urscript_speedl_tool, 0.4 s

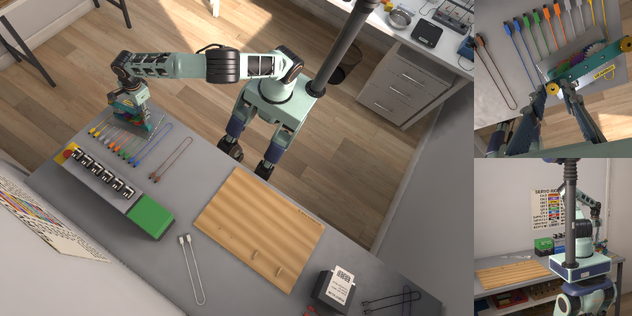R -277 1026 634, 0 100 0, -78 0 63, 31. Base. Camera 1173, 10 91 40, 99 -11 0

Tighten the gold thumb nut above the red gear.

speedl(in_tool([0.000, -0.001, -0.001, 0.00, 0.00, -2.22]), a=5)
rq_move(198)
set_base([0.000, 0.000, 0.000])
